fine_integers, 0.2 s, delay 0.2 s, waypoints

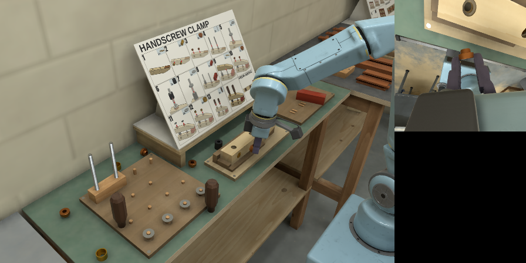R 394 183 79, 8 2 -100, 50 -86 3, 21. Base. Camera 10 867 665, 54 -62 -57, -75 -66 0
39354,18285,7933,30260,8162,1243,2108,0,0,0

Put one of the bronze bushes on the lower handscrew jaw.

42018,14939,9218,26875,10926,-4739,0,0,47,-1
